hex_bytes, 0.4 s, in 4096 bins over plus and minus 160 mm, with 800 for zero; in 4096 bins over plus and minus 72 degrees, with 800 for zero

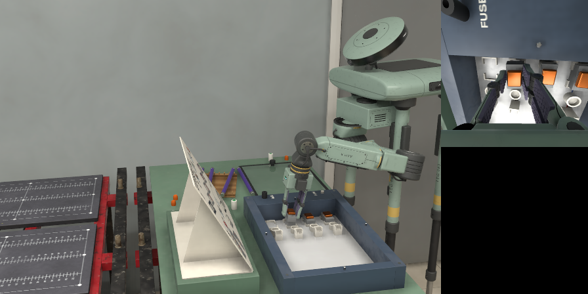R 220 800 1696, -17 98 6, 97 15 18, 30. Base. Camera 1675, -1 32 95, 100 2 0

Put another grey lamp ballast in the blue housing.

7DD82387D800800800FFF800800800
